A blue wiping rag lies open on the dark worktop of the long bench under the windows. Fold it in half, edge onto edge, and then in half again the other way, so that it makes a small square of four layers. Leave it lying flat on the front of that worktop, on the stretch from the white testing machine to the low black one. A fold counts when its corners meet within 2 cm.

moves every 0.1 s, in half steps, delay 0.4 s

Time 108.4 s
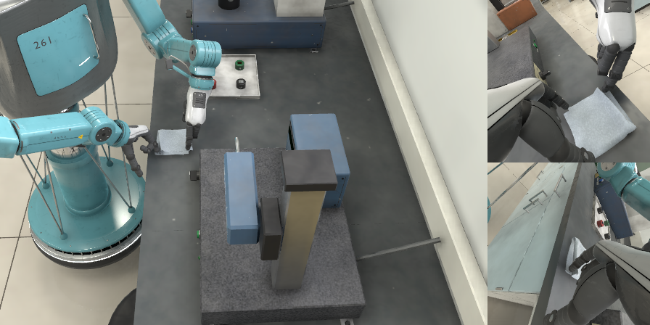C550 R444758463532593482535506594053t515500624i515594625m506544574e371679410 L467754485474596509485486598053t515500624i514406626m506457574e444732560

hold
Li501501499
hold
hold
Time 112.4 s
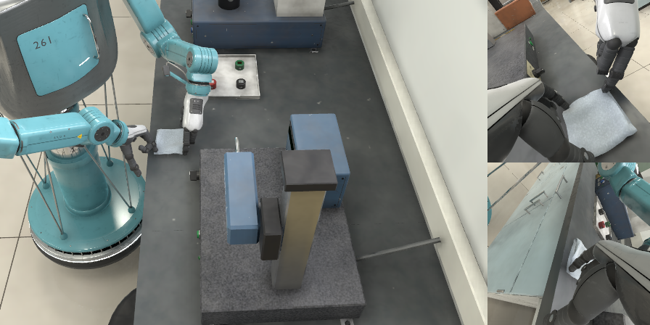C550 R442758464533593482534506594053t515500624i515593625m506544574e370680410 L466758484474596509485487598053t515500624i515407626m506457574e443733562

Ri502500501
Ri502500500
L502498500i500499499
L504486498
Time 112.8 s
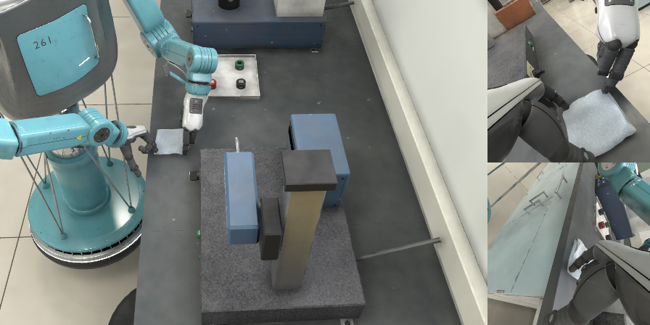C550 R442758464533593483535505594053t515500624i514593626m506544574e370680410 L466758484474596509485487598053t515500624i515407626m506457574e443733562

L508474501
L513472509
Ri502500500 L518474521
L518478533500500498500
R500500500 L517482545
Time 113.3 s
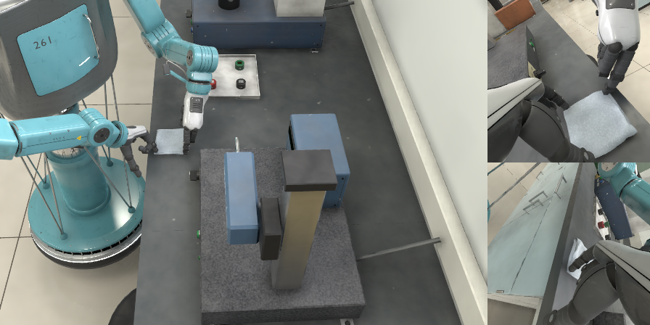C550 R443758464533593483535505594053t515500624i515593625m506544574e370680409 L466755484474596509485487598053t515500624i515407625m506457574e444732561

R500490500 L514486553
R506482498502498502500 L512488559
R516480493508498499500i500499500 L511490563
R525486488516496497500i499500500 L510492553
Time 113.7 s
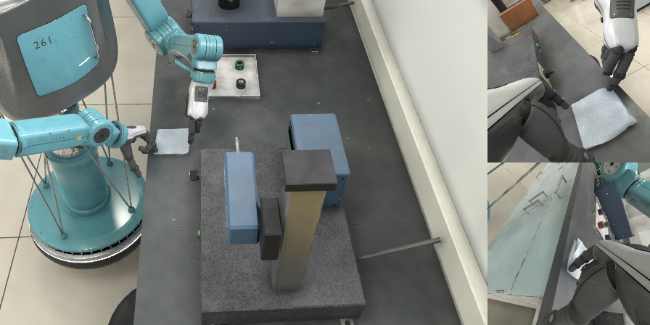C550 R443758464533593483535505594053t515500624i516594625m506544574e370680409 L470750491475596509484487598053t515500624i515406625m506457574e447731565

R533490486522496496500 L504496528
R537494483524494496500i499500500
R537496483524494496500 L500502500
R537496487522494496500
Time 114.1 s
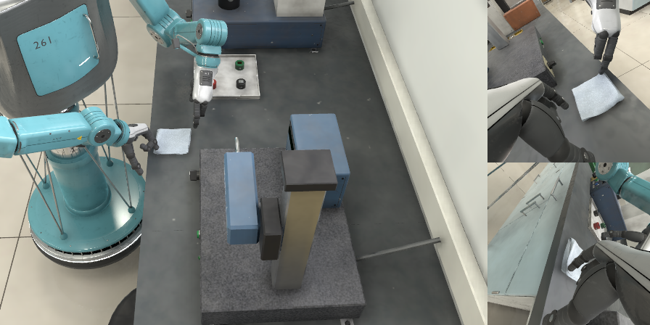C550 R445755463534594489533499594053t515500624i516593625m506544574e370678409 L472748504475596509484487598053t515500624i515406625m506457574e447731575

R540498495518496497500
R540500501510498497500e526520524
R539502507504498498500e534508524
R533502508
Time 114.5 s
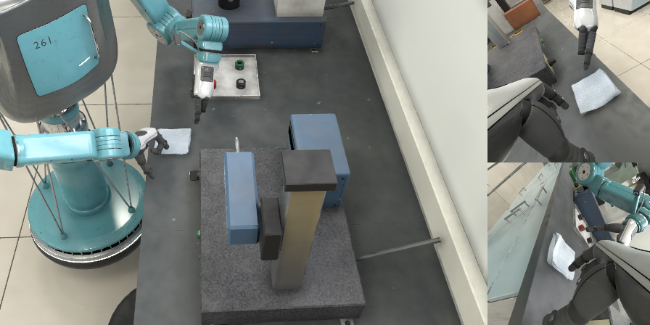C550 R453753460536593507529482594053t515500624i515593625m506544574e369689412 L472748504475596509485487598053t515500624i515406625m506457574e447730576

R516504505
hold
hold
hold
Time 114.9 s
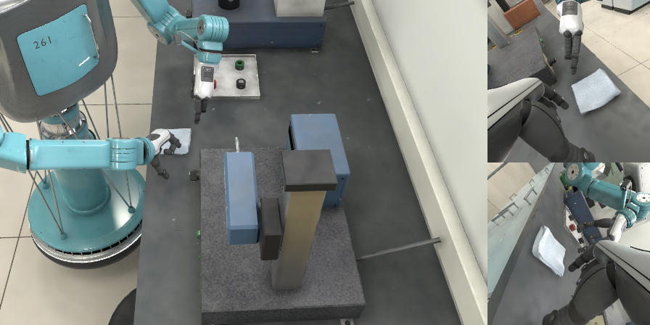C550 R461754461537592512527477593053t515500624i515593625m506544574e375692417 L472748504475596509485487598053t515500624i515406625m506457574e447730576

R494482498 L509500511500484498500t500504500i500497500
R490462497 L516498523500470494500t500509500i501492500
R486454495 L516496529499464492500t500512499i501489499e470510522
R485458491 L518498529500464494500e467510518
R483462485 L518500527500464494500i500496499
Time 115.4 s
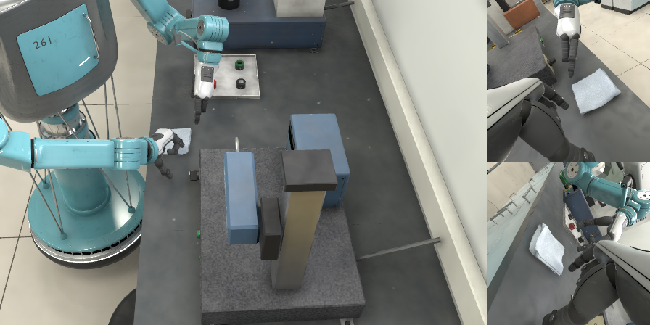C550 R462754462537592512527477593053t515500624i515593625m506544574e374692417 L473748505475596509483487598053t515500624i515406625m506457574e446731577

R478462479 L518500527501464492500
R474466474 L516498529501466492500
R474468468e470476478 L516498527502466494500
R473470464e469476480 L518500525502464494500
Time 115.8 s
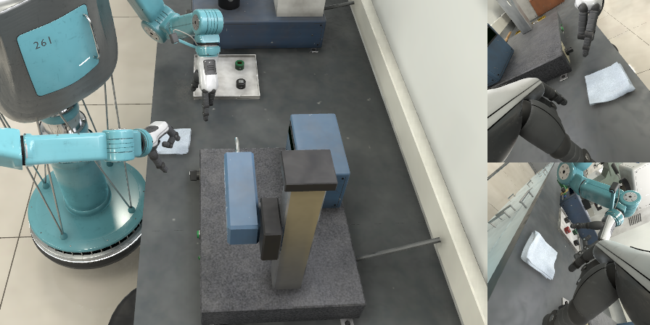C550 R459744460537592512527477594053t515500624i515593625m506544574e371686412 L477747510478597502458489590071t515512623i516395624m506457574e439732581

R473470462e469480482 L516502525502464494500
R473470464 L516502527503464492500
R473472464 L516502525503466492500
R473472464 L518502525504466494500
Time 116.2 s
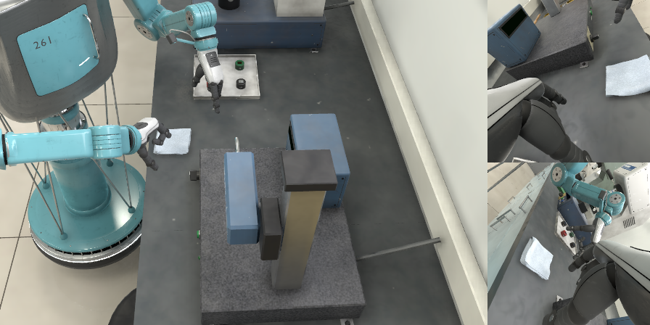C550 R453737454537592512527477594053t515500624i515593625m506544574e364681407 L480747516483598497435491576072t515512623i515394624m506457574e433733584

R471470464 L518500525504464494500
R471470462 L516502525504464494500
R473472466 L516504525504464494500
R484484479 L516506525506466496500
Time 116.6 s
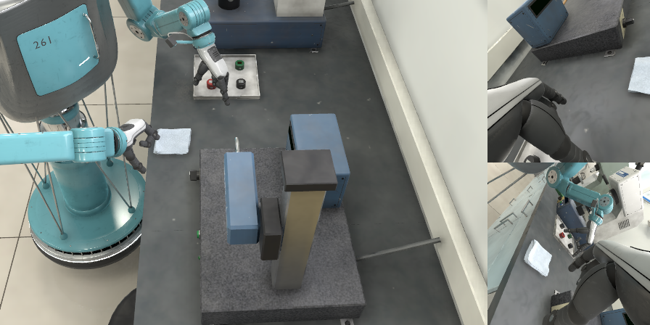C550 R448731446537592512527477593053t515500624i515593625m506544574e357678404 L484748521489599495417493556072t515512623i515394624m506457574e428734584

R495494492 L516506523506466496500e498502494
L516506523506464496500e506500504
L518506525506464496500e504500500
L518506525506464496500
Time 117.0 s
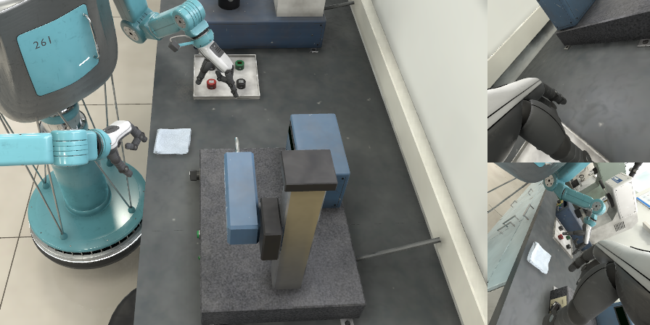C550 R442725439537592512527477593053t515500624i515593625m506544574e351676402 L488748527494600495405496532072t515512623i515394624m506457574e424736582

L516506523506468496500
L509504513504480498500
hold
hold
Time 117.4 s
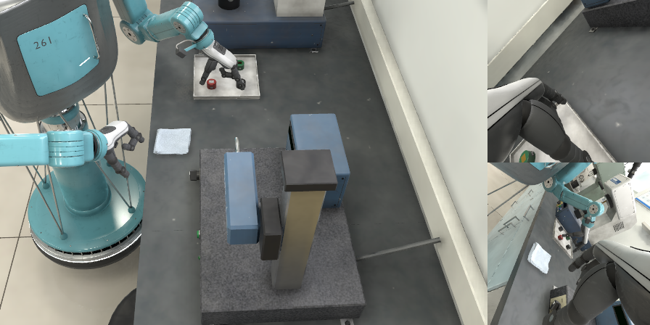C550 R442724438537592512527477594053t515500624i515593625m506544574e351676402 L492749532498600498400498506072t515512623i515394624m506457574e424736581

L500500500
L500502500
L502514498
L502528496500500498500e497498518
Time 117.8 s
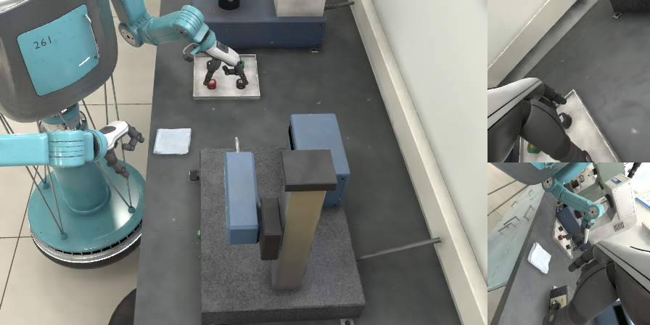C550 R442724438537592512527477594053t515500624i515593625m506544574e351676402 L493750535499600500400499493072t515512623i515394624m506457574e424736579

L502532496e497496520
L502528494e495498510
L501522488e500498502
L501514482e508500499
L502508476e513502489
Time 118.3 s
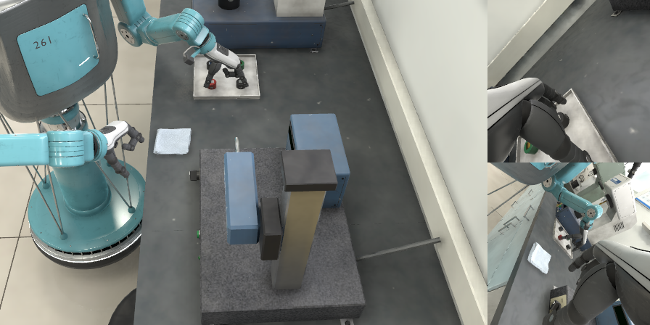C550 R442725438537592512527477594053t515500624i515593625m506544574e351676402 L494754534500600500400500493072t515512623i515394624m506457574e423736582

L502504468
L501502456
L502500448e526500468
L502500444t501500500e538496473
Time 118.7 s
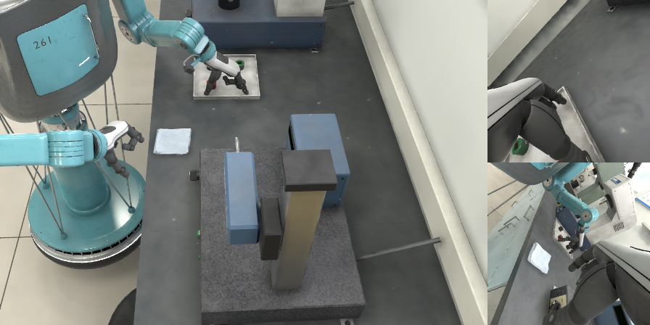C550 R442725438537592512527477593053t515500624i515593625m506544574e351676402 L494758531500600500400500493072t515512623i515394624m506457574e425736581

L504500446e532498468
L504500444500502500500e523500458
L502498444e525496462
L502498450e532492472
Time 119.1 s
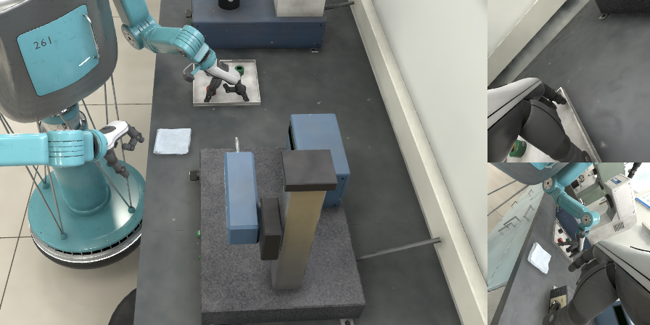C550 R442724438537592512527477594053t515500624i515593625m506544574e351676402 L495758522500600500400500493072t515512623i515394624m506457574e430736574

L503500454e528492472
L503500460e526492478
L502500468e527492486
L501500484e518494495
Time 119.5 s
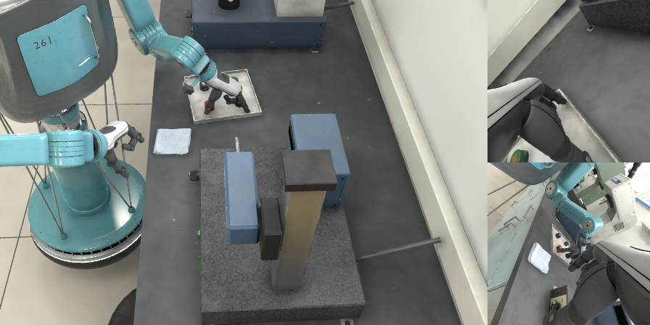C550 R442724438537592512527477594053t515500624i515593625m506544574e351676402 L495758510500600500400500494072t515512623i515394624m506457574e436735567

Le506498500
hold
hold
L500488502
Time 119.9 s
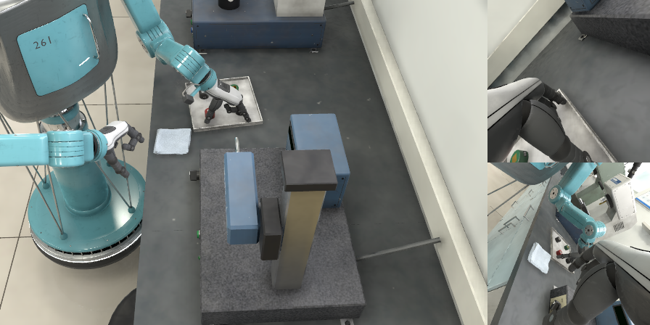C550 R442725438537592512527477594053t515500624i515593625m506544574e351676402 L496758502500600501400501494072t515512623i515394624m506457574e441734563

L500472506
L503460510
L505456516500498500500
L508450522
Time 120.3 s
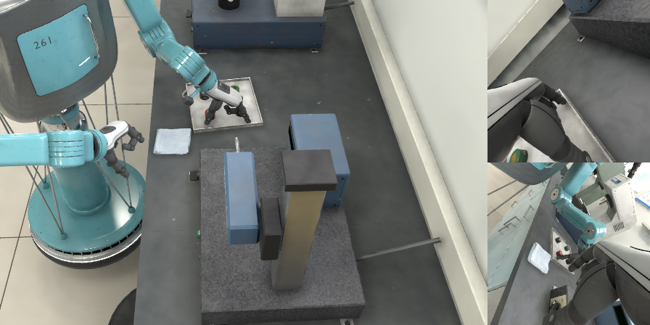C550 R442725438537592512527477594053t515500624i515593625m506544574e351676402 L496757502500600500400500494072t515512623i515394624m506457574e441734563

L508446527500500496500
L511444537501500486500
L514444549502500476500
L516446555502500472500e514490557
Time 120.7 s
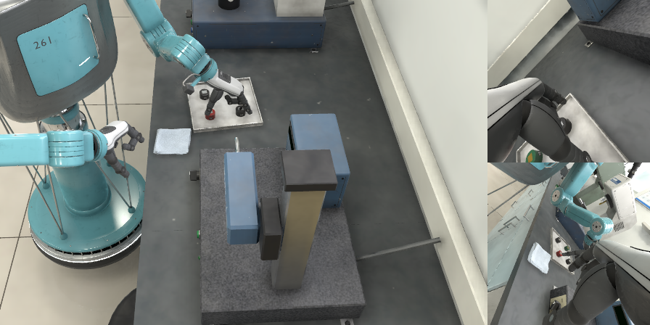C550 R442724438537592512527477593053t515500624i515593625m506544574e351676402 L497748505501600500400501493072t515512623i515394624m506457574e444733563

L518448559502500470500
L518448559502500470500
L516450555502500472500
L510468533503500482500
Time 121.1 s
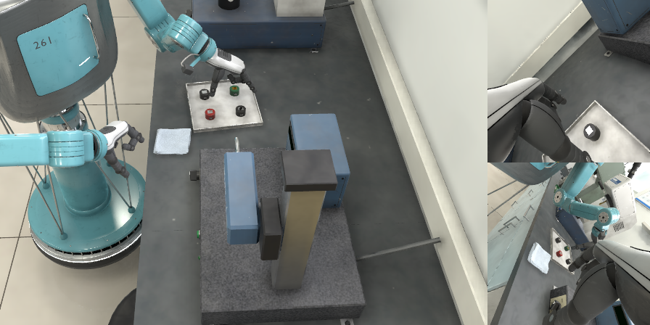C550 R442724438537592512527477593053t515500624i515593625m506544574e351676402 L500736515516599501401516494072t515512623i515394624m506457574e446731571

L505490512
hold
hold
hold
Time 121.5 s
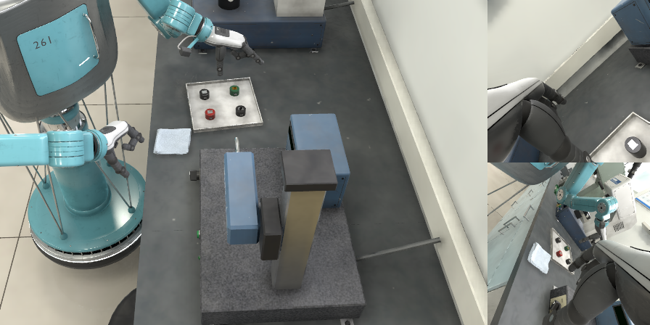C550 R442724438537592512527477593053t515500624i515593625m506544574e351676402 L504726526534594502406534494072t515512623i515394624m506457574e447729583

hold
hold
hold
hold
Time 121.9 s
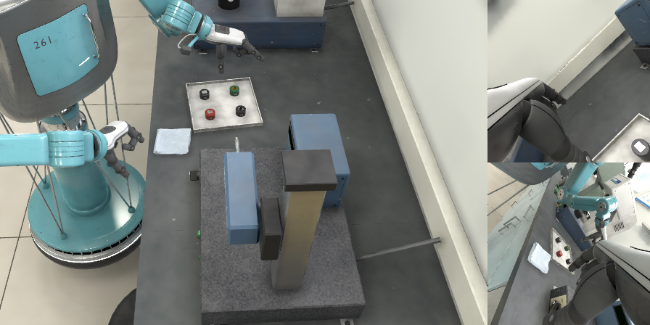C550 R442724438537592512527477594053t515500624i515593625m506544574e351676402 L504726526534594502406534494072t515512623i515394624m506457574e447729583

hold
hold
hold
hold
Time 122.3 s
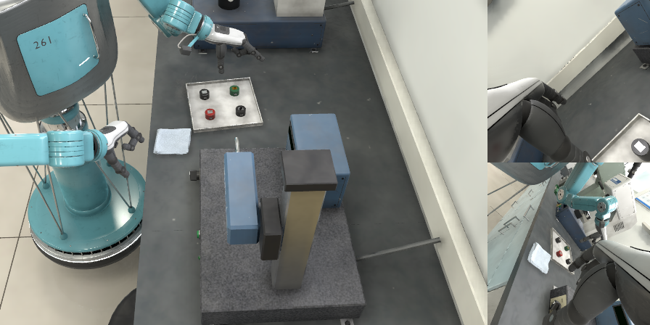C550 R442724438537592512527477594053t515500624i515593625m506544574e351676402 L504726526534594502406534494072t515512623i515394624m506457574e447729583

hold
hold
hold
hold
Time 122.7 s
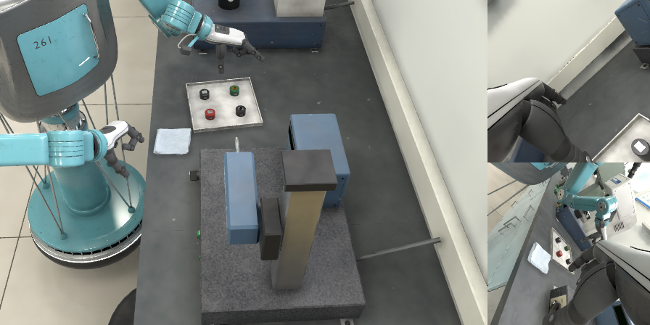C550 R442724438537592512527477594053t515500624i515593625m506544574e351676402 L504726526534594502406534494072t515512623i515394624m506457574e447729583

done
